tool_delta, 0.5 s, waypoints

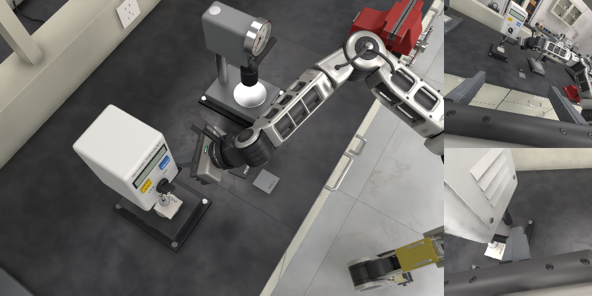R -165 812 388, -82 55 14, 17 0 99, 0. L 211 680 -3, -62 28 73, 67 -29 68, 110. Camera 953, -7 89 46, 100 8 0

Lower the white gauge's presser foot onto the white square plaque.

R481500512500500500500 L500500500
